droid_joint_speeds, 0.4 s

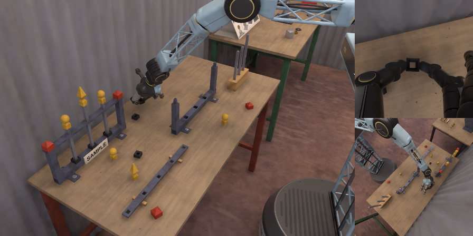R joints -4 82 -10 60 138 -18 -12, 996 -110 53, 42 -34 -84, -59 -81 3, 22, tips 0 -26 175, 30 105 172, 0 19 177, -30 105 172. Torso joints 689. Base. Camera 519 1135 964, 18 -77 -61, -97 -23 0

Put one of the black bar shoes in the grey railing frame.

[0.00, -0.02, 0.01, 0.02, 0.00, -0.01, -0.01, 0.95, 0.000, 0.000, 0.000, 0.000, -0.017, 0.007, 0.000, 0.000, 0.000, 0.000, -0.017, 0.008, 0.000, 0.000, 0.000, 0.000]
